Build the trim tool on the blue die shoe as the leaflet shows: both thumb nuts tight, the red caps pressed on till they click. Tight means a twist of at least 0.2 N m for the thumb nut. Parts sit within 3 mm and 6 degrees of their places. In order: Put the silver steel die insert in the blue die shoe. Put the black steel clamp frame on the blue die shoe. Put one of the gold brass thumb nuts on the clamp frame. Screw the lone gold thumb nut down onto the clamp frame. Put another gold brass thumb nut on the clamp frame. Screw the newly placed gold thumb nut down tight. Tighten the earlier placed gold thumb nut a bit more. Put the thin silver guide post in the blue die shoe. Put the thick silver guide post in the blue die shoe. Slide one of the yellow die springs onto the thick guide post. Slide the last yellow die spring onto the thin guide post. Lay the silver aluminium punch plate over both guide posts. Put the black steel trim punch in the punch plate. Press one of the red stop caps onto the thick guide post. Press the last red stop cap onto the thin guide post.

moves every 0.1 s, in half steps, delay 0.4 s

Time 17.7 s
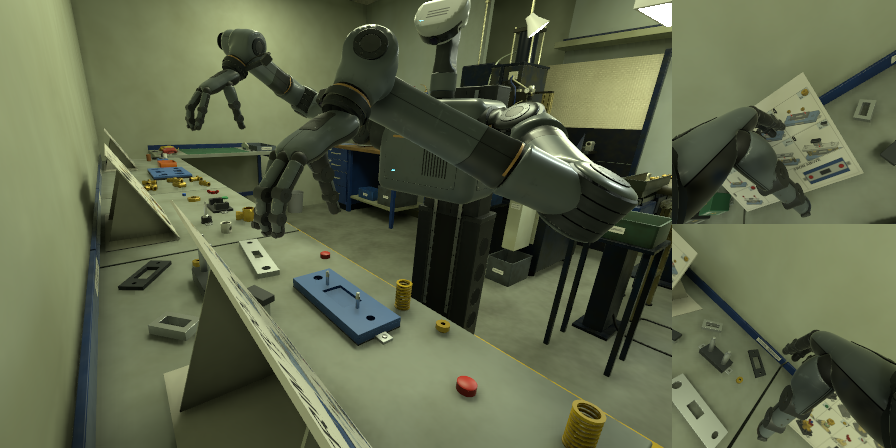C518 R427508464500600500427501432096t517487622i529606624m506607625r482607621e473490559 L488533356500600500574500567096t517513622i529394623m506393625r482393621e586528361

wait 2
Rr501490501
Rr504458495
Rr505437468
Rr504449448
Rr501477454
hold
Rr500500492
hold
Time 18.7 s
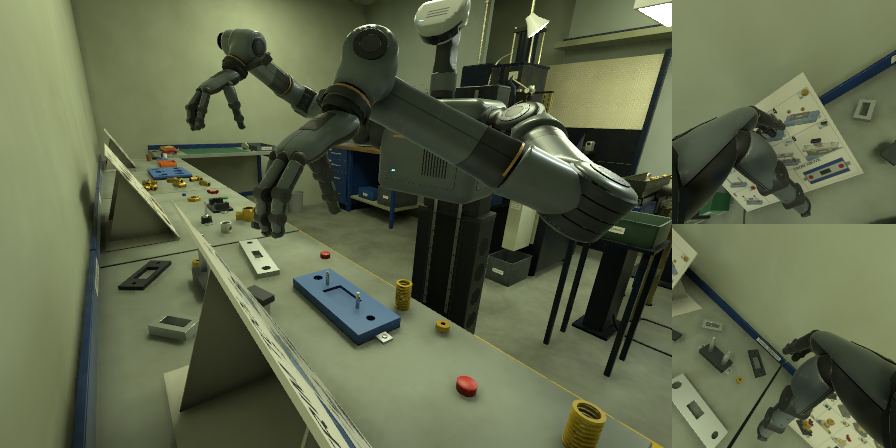C518 R427508464500600500427501432096t517487622i529606624m506607625r486563614e473490559 L488533356500600500574500567096t517513622i529394623m506393625r482393621e586528361

R501500499499500499500r500500499
R506502492494500497500
R513506479489502491500
R525508465479502484500
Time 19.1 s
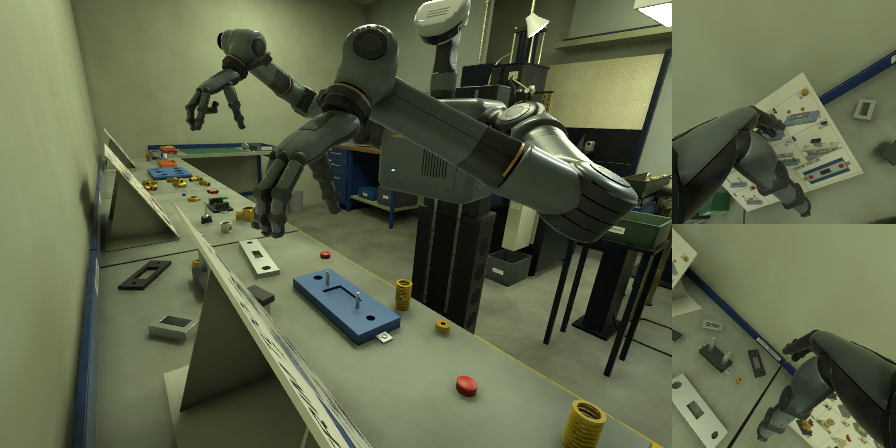C518 R427508464500600500427501432096t517487622i529606624m506607625r487540568e473490559 L488533356500600500574500567096t517513622i529394623m506393625r482393621e586528361

R536508453471504475500
R546508441463506466500
R555502432456508456500
R562494426451512445500e490530498
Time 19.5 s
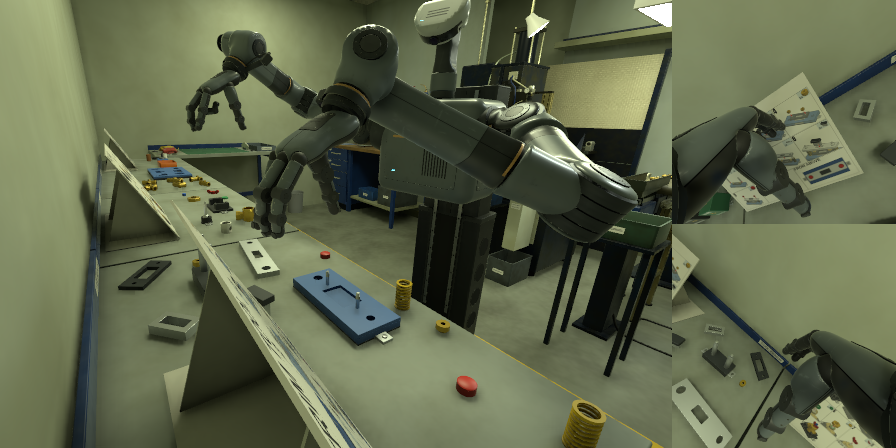C518 R428509462504600496426500433096t517487622i529606623m506607625r487540567e473490559 L488533356500600500574500567096t517513622i529394623m506393625r482393621e586528361

R565482423446516433500e492534500
R566470424445520420500e490540498
R559458428442524406500e490546498
R545448434443528392500e490546495
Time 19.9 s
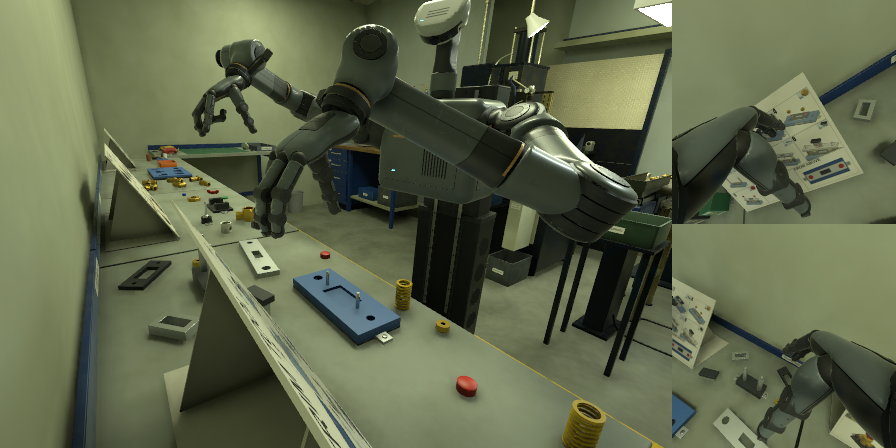C518 R437510451522594474424500435096t517487622i529606623m506607625r487540567e472494559 L488533356500600500574500567096t517513622i529394623m506393625r482393621e586528361

R522446444447530377500e490548493
R497452453453532365500e488552490
R471470464461534353500e489556485
R450502470468534343500e491554484
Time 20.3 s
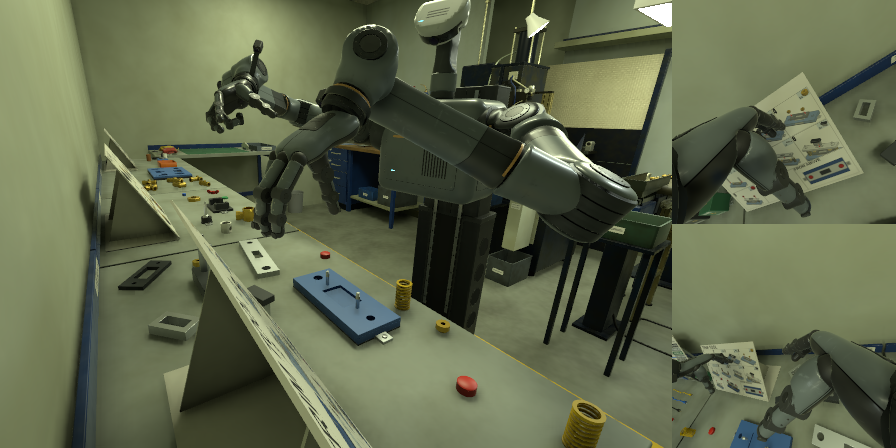C518 R453502431560545434421523443096t517487622i529606623m506607625r487540567e470501559 L488533356500600500574500567096t517513622i529394623m506393625r482393621e586528361

R439546473476536336500
R440596474486538333500
R460640477497538330500
R485668481505538333500e494546476
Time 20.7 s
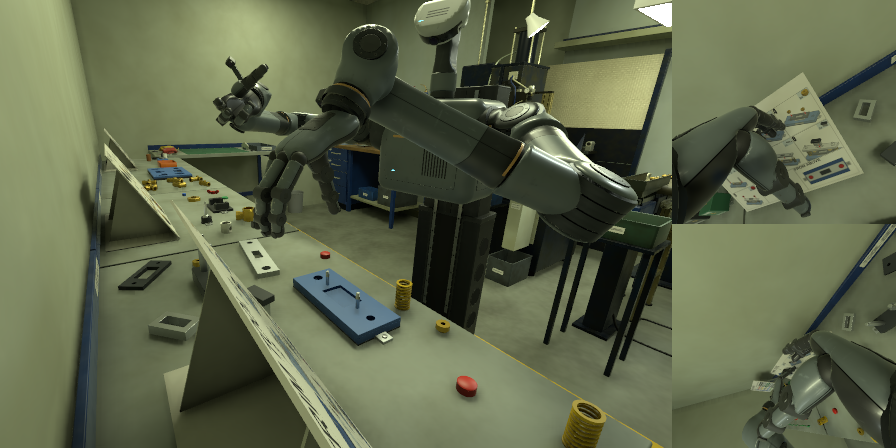C518 R453490420542461418455569444096t517487622i529606623m506607625r487540567e467511557 L488533356500600500574500567096t517513622i529394623m506393625r482393621e586528361

R474610484498540351500e486542461
R451526483486540371500
R447478478480538382500
R468470472481532386500
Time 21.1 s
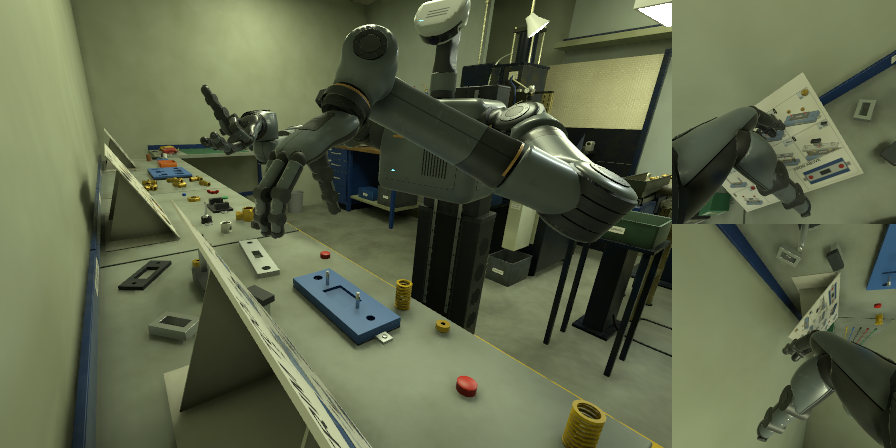C518 R438508415454453425534569436096t517487622i529606623m506607625r487540567e466522552 L488533356500600500574500567096t517513622i529394623m506393625r482393621e586528361

R495470469482526390500
R506492480495526401500
R501526501511528415500e487504454
R501548518522526427500e494512464
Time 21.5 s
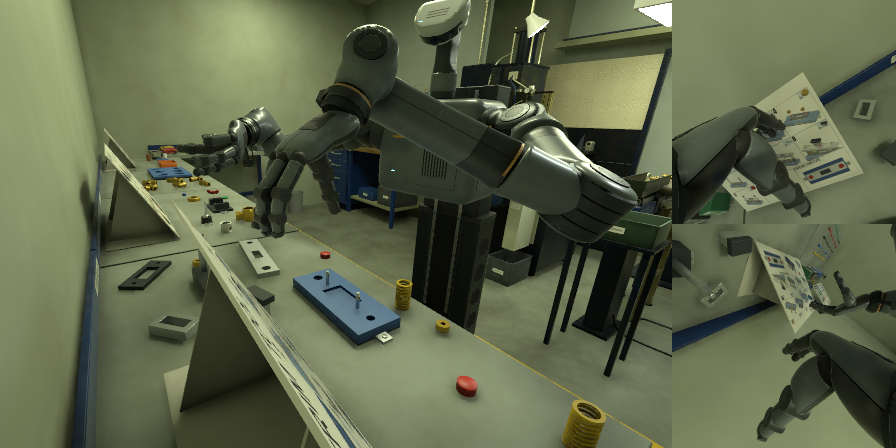C518 R428522412418519446557511418096t517487622i529606623m506607625r487540567e461529542 L488533356500600500574500567096t517513622i529394623m506393625r482393621e586528361

R509550522525522436500e495510469
R518540522526520443500e495508469
R525530521526516451500e495504472
R529522519524512458500e495500474
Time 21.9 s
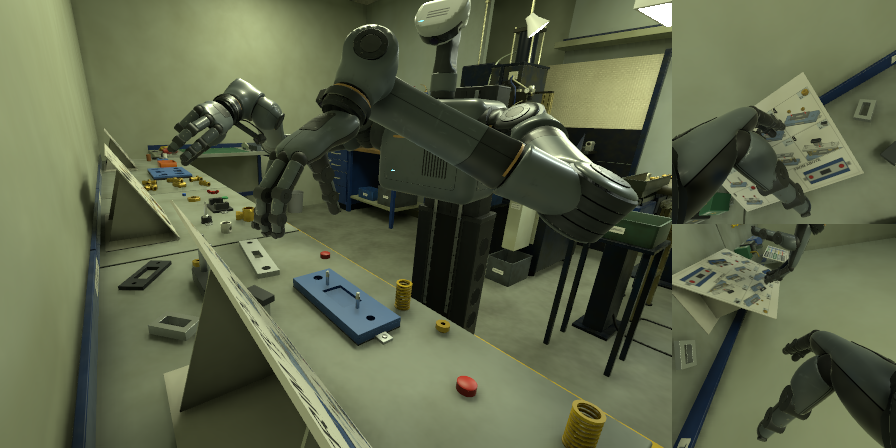C518 R428523408442571461529474408096t517487622i529606623m506607625r487540567e457529530 L488533356500600500574500567096t517513622i529394623m506393625r482393621e586528361

R528516518520508465500e496500479
R522512515518506472500e498500483
R518508513515504478500e498500486
R514504509510504485500e499500490
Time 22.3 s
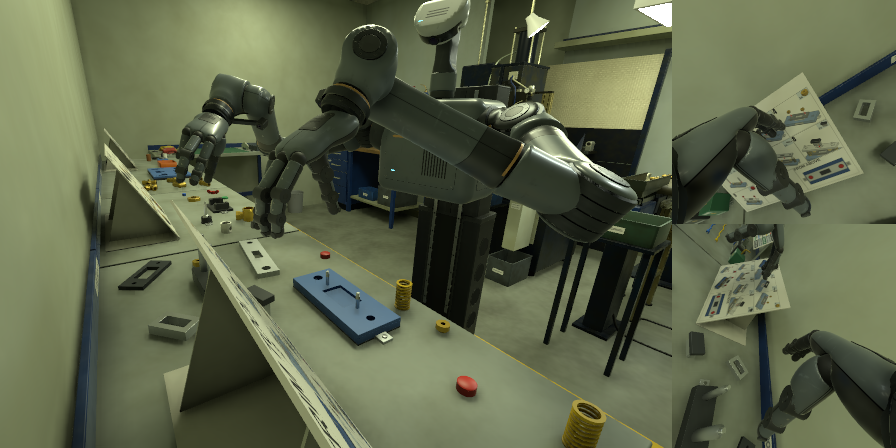C518 R432533414471594481506482402096t517487622i529606623m506607625r487540567e456531524 L488533356500600500574500567096t517513622i529394623m506393625r482393621e586528361

R507502504506502492500
hold
R501500501
hold
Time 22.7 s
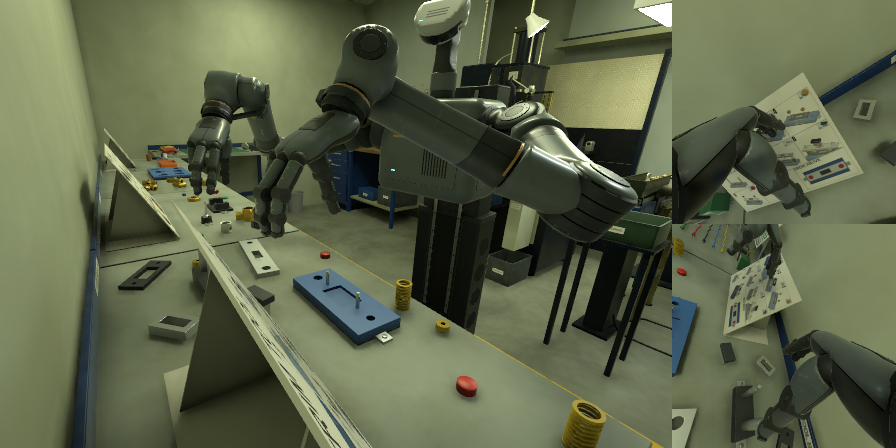C518 R439537418496600498497497400096t517487622i529606623m506607625r487540567e456532520 L488533356500600500574500567096t517513622i529394623m506393625r482393621e586528361

hold
R498508489500502500500
R491518476500504500500t500503501i500498501m500497500
R482536454500506500500t500508502i499492501m500492500
R472552435500510500500t500512501i499489501m500488500
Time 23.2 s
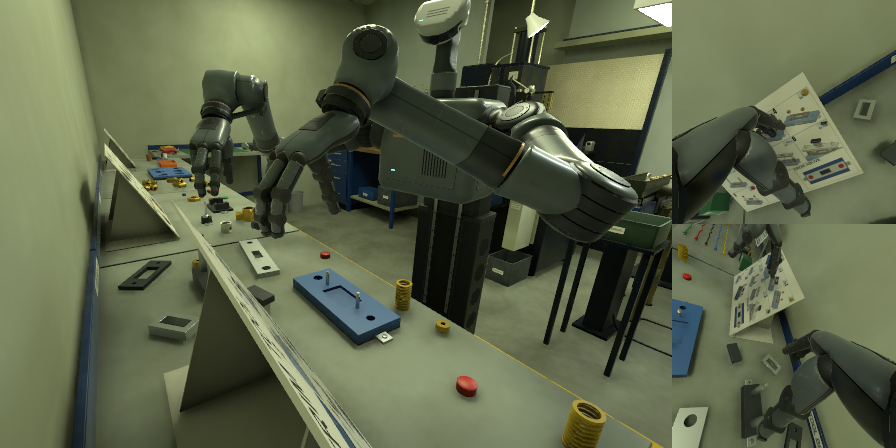C518 R440537419500600500496500400096t517487622i529606623m506607625r487540567e456532519 L488533356500600500574500567096t517513622i529394623m506393625r482393621e586528361

R467566418500512500500t500511501i499489500m500488500
R463576408499514501500t500511500i499489500m500488500
R466584408499514501500t500502500i500499500m500499500
R473588416499514501500t500511501i500495501m500495500r500500499
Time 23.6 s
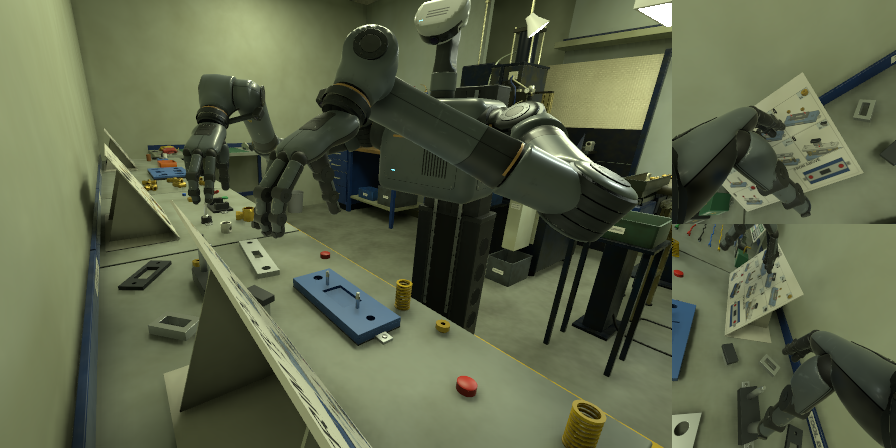C518 R438541414500600500494500400096t517490623i529603625m506604625r487540567e455533515 L488533356500600500574500567096t517513622i529394623m506393625r482393621e586528361

R481586430497512503500t500501500i500498500m500498500r500501500
R489578444497512503500t500503500i500496500m500495500r500500501
R496560463t500501499i500497499m500496500r500500501
R501538480499504501500
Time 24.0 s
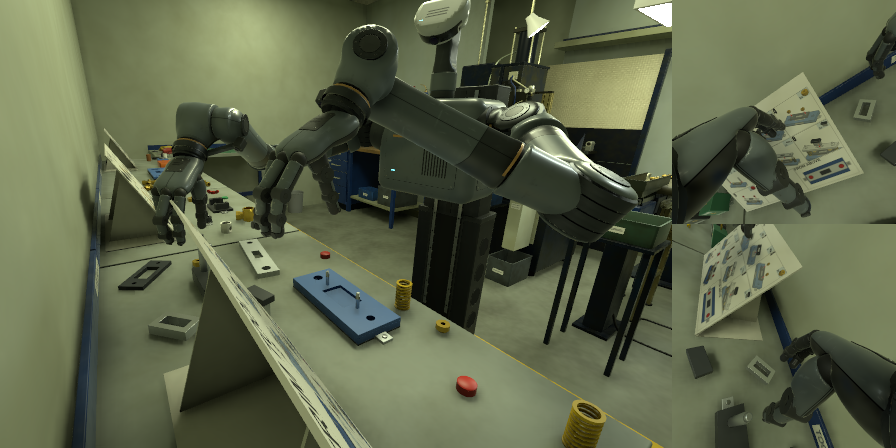C518 R430557395501600501484501401070t517503624i527590625m506590625r487540567e457536500 L488533356500600500574500567096t517513622i529394623m506393625r482393621e586528361

R500518492499504501500t500510500i500495500m500494499r500500499
Rt500501500i500499500m500499500
Rm500501500
Ri500502500
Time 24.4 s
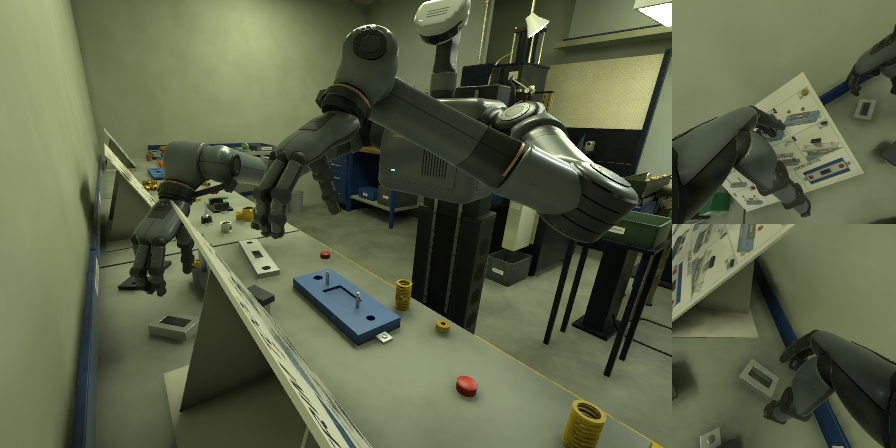C518 R427573383500600500477501403063t517507624i527586625m506587625r487540567e462539489 L488533356500600500574500567096t517513622i529394623m506393625r482393621e586528361

hold
hold
R503506497t500499500
R506514492
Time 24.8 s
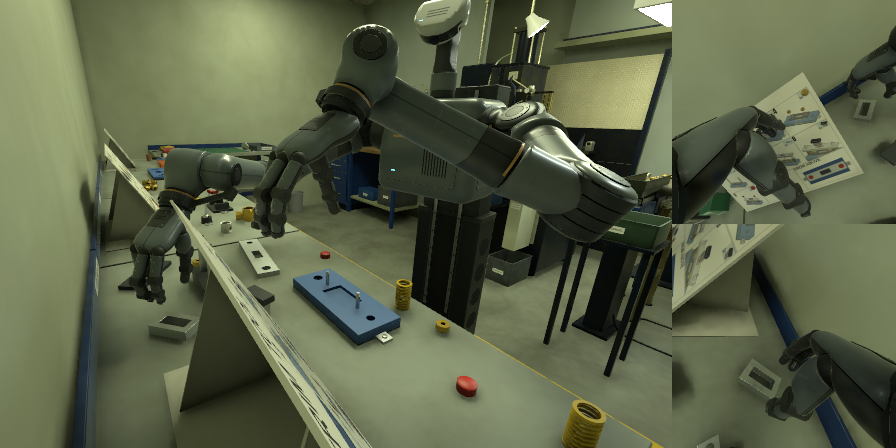C518 R427576382500600500475500403056t517511624i527584625m506584624r487540566e462540488 L488533356500600500574500567096t517513622i529394623m506393625r482393621e586528361

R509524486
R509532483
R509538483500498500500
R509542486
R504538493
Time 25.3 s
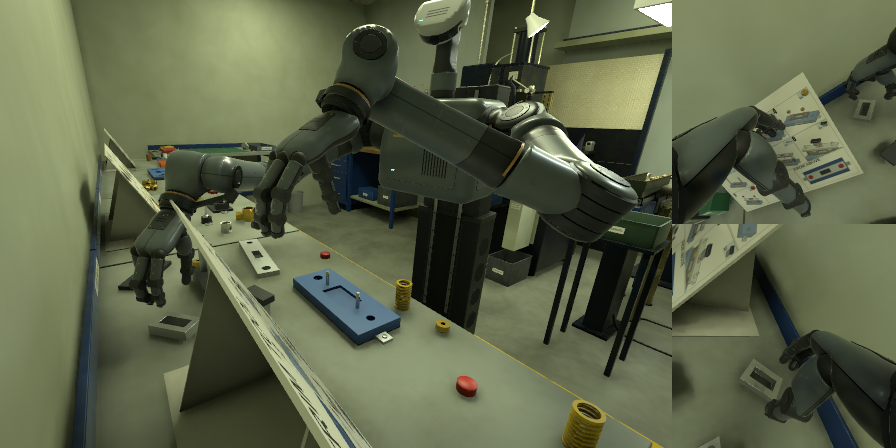C518 R428577381500600500475500403060t517509624i527585625m506585624r487540566e463541488 L488533356500600500574500567096t517513622i529394623m506393625r482393621e586528361

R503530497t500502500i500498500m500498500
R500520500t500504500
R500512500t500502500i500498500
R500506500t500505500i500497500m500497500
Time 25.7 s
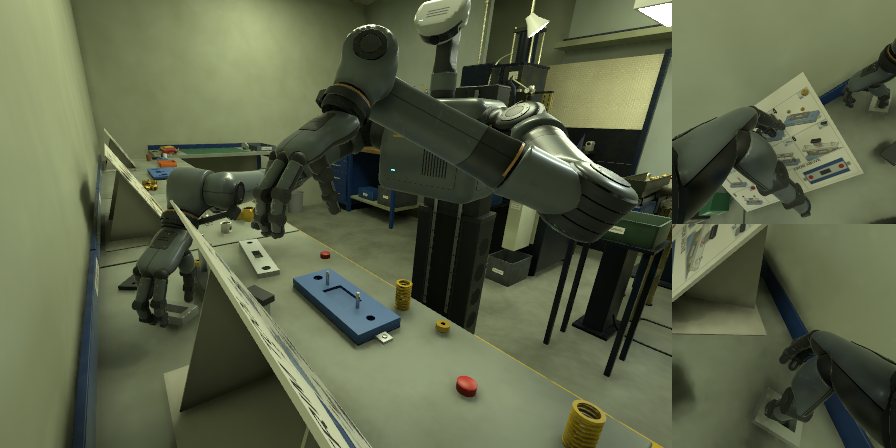C518 R430585377500600500476500403060t517509624i527585625m506585624r487540566e465543484 L488533356500600500574500567096t517513622i529394623m506393625r482393621e586528361

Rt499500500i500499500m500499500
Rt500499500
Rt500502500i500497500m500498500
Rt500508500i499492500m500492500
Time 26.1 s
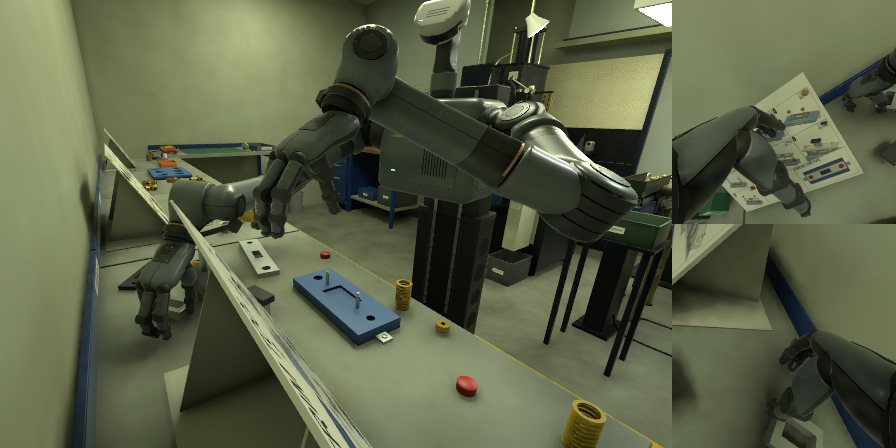C518 R430590377500600500476500403056t517511624i527583625m506583624r487540566e467544484 L488533356500600500574500567096t517513622i529394623m506393625r482393621e586528361

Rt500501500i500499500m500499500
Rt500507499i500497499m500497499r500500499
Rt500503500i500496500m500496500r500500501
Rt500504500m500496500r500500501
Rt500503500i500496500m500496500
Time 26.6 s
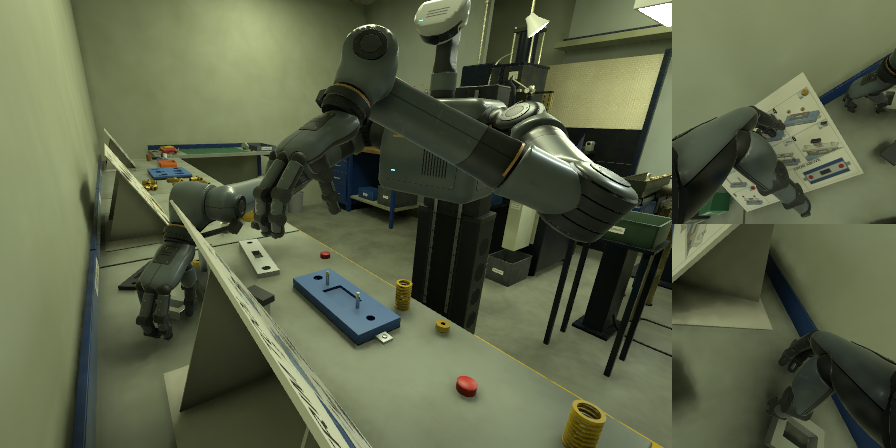C518 R430590377500600500476500403048t517514624i526579625m506579624r487540566e467544484 L488533356500600500574500567096t517513622i529394623m506393625r482393621e586528361

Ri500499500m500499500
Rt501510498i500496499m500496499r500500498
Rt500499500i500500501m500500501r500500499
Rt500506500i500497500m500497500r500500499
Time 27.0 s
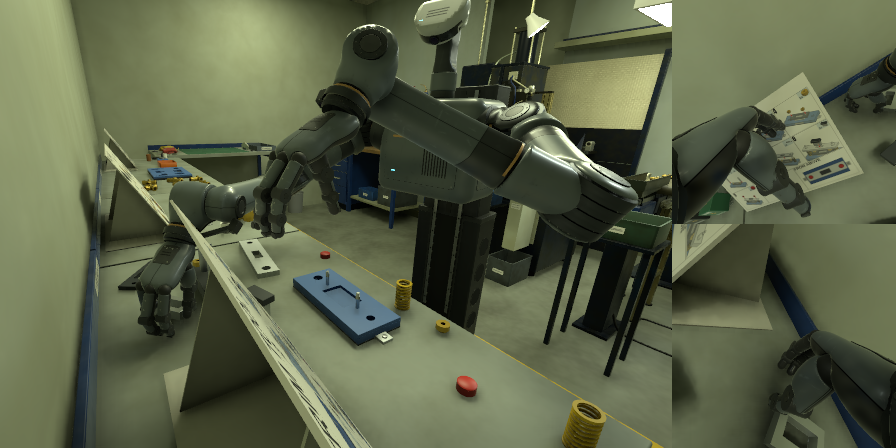C518 R430590377500600500476500403037t517520624i526573625m506574624r487540567e467544484 L488533356500600500574500567096t517513622i529394623m506393625r482393621e586528361

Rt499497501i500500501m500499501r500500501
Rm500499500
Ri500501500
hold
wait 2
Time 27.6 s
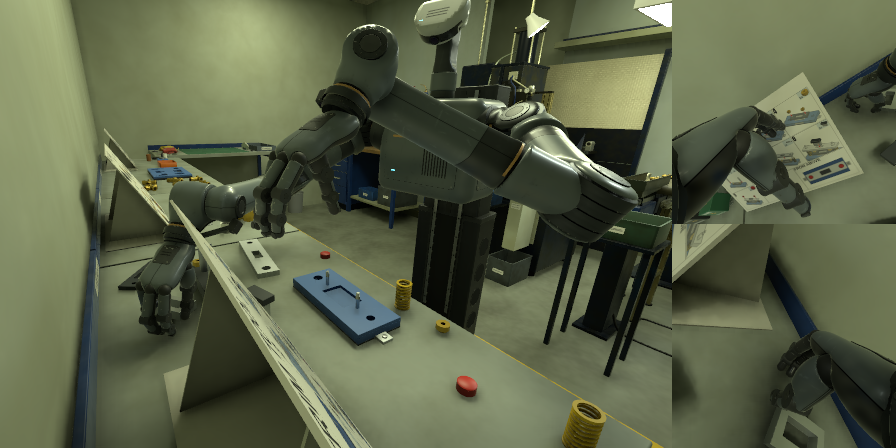C518 R430590377500600500476500403030t517524623i526571625m506571625r487540566e467544484 L488533356500600500574500567096t517513622i529394623m506393625r482393621e586528361

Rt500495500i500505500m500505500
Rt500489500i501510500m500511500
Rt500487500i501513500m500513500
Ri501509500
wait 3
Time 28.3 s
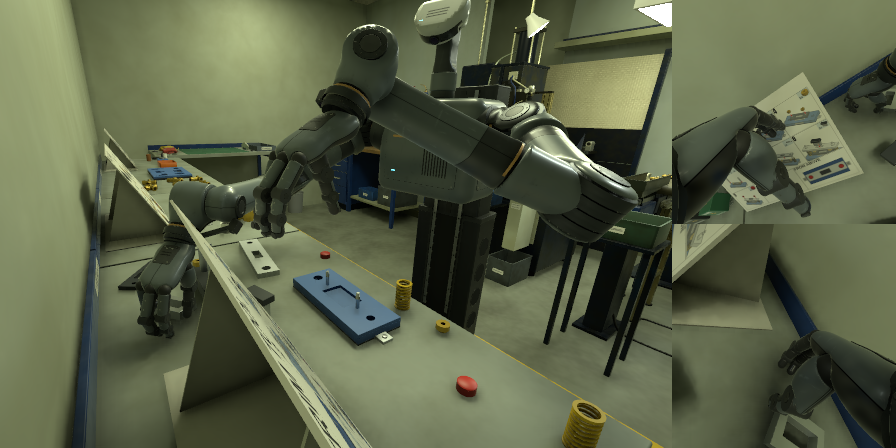C518 R430590377500600500476500403046t517516624i526578625m506578625r487540567e467544484 L488533356500600500574500567096t517513622i529394623m506393625r482393621e586528361

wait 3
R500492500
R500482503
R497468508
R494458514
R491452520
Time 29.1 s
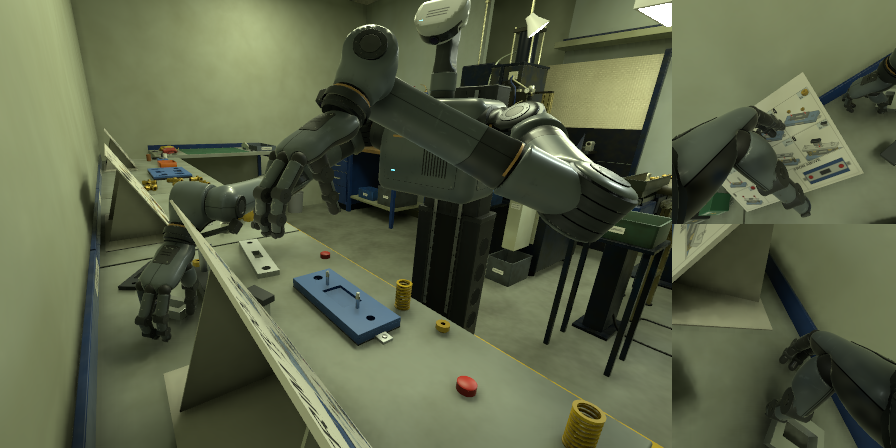C518 R430590377500600500476500403059t516509624i527585625m506585625r487540567e467544484 L488533356500600500574500567096t517513622i529394623m506393625r482393621e586528361

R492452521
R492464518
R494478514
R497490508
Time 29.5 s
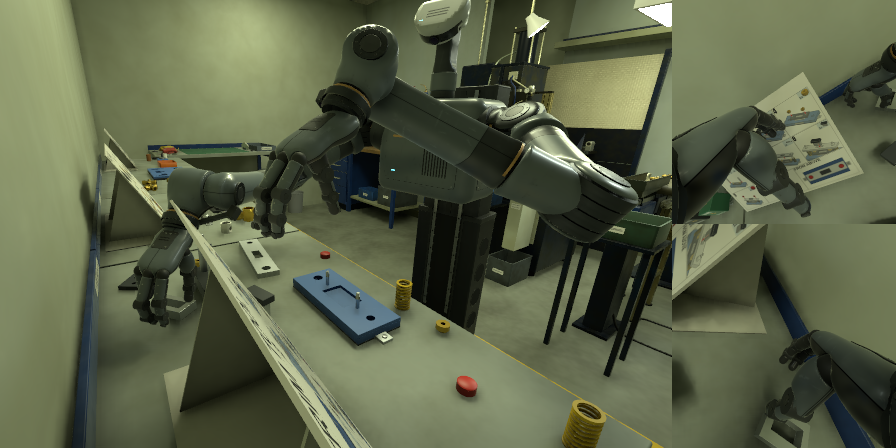C518 R429583379500600500476500403059t516509624i527585625m506585625r487540567e465543486 L488533356500600500574500567096t517513622i529394623m506393625r482393621e586528361

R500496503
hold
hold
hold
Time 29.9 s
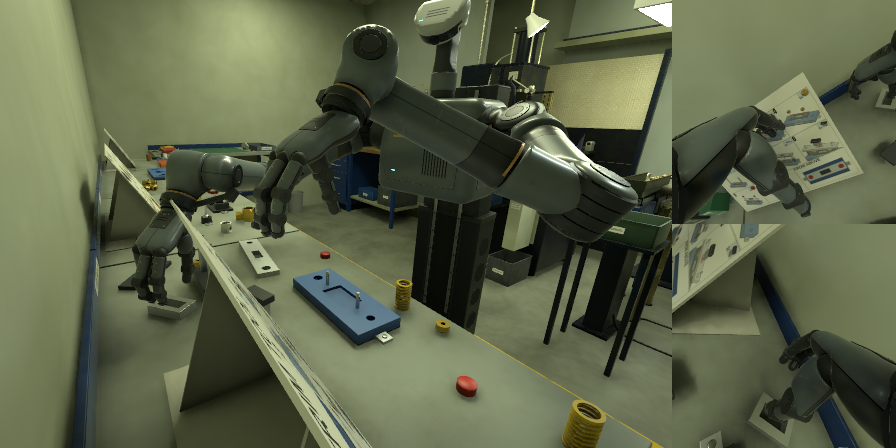C518 R428576383500600500476500403059t516509624i527585625m506585625r487540567e463541489 L488533356500600500574500567096t517513622i529394623m506393625r482393621e586528361

R496504507500502500500
R488512517500504500500
R482524528500504500500
R479534533500504500500
R478540532500504500500
R481542529500504500500
R487536518500504500500
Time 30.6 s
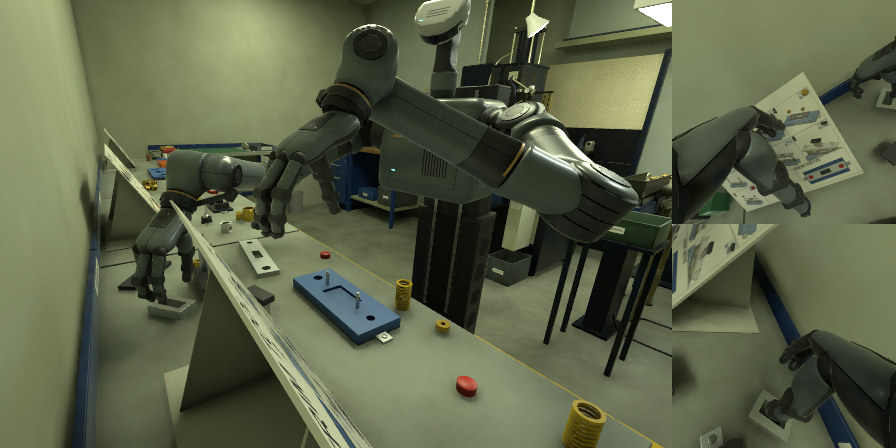C518 R426577384500600500475500403059t516509624i527585625m506585625r487540567e462542491 L488533356500600500574500567096t517513622i529394623m506393625r482393621e586528361

R496528507t500502500i500498500m500498500
R501520501t501506500
R501512501t500502500
R500506500i500499500
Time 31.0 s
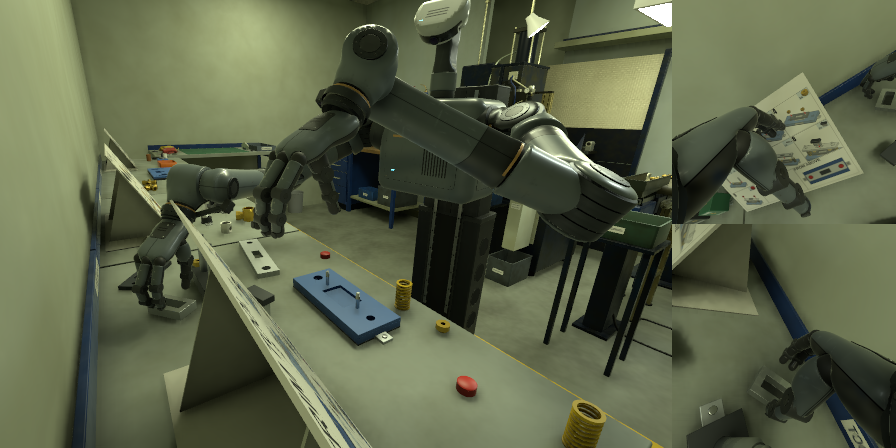C518 R422585391500600500472500404059t516509624i527585625m506585625r487540567e463545496 L488533356500600500574500567096t517513622i529394623m506393625r482393621e586528361

hold
R500498500t500499500
Rt500502500i500498500m500497500
Rt500508500i499492500m500492500
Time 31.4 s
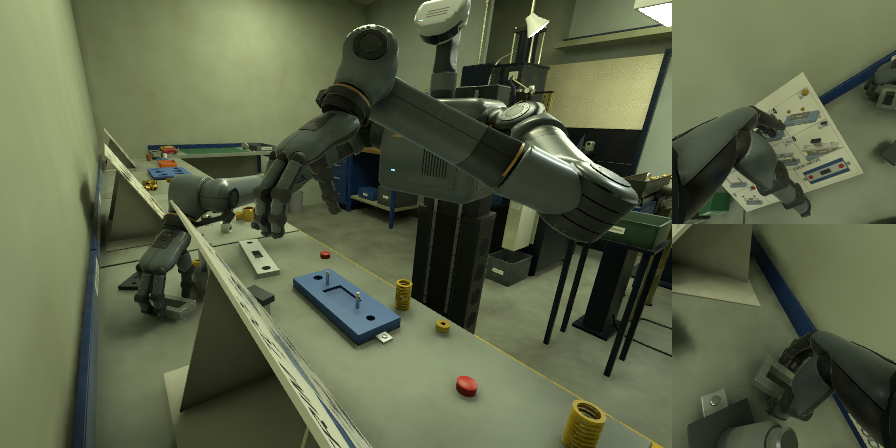C518 R421590392500600500471500404054t517513624i527583625m506583625r487540567e464546497 L488533356500600500574500567096t517513622i529394623m506393625r482393621e586528361

Rt500503500i500495500m500495500
Rt500505500i500498500r500500499
Rt501509499i500497500m500497499r500500497
Rt501516497i500493499m500494498
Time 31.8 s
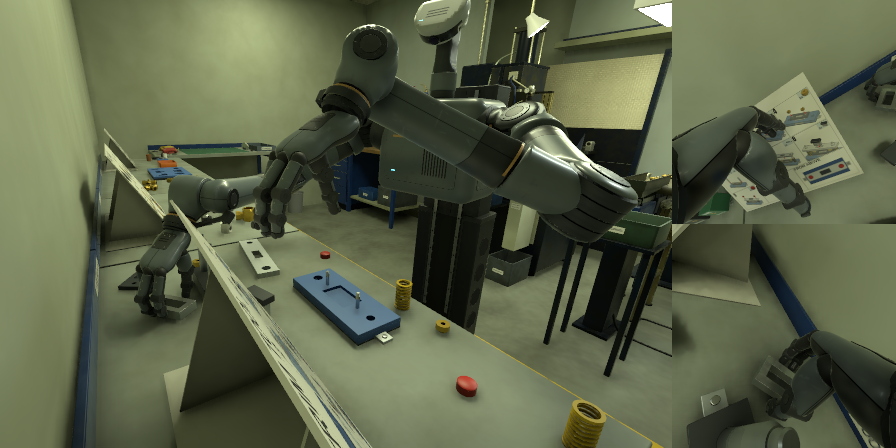C518 R421590392500600500471500404054t517512624i527582625m506582625r487540567e464547497 L488533356500600500574500567096t517513622i529394623m506393625r482393621e586528361

Rt501515497m500493498r500500497
R500500500t501518497i499489499m500490498r500500497
Ri499489498r500500497
Rr500500497
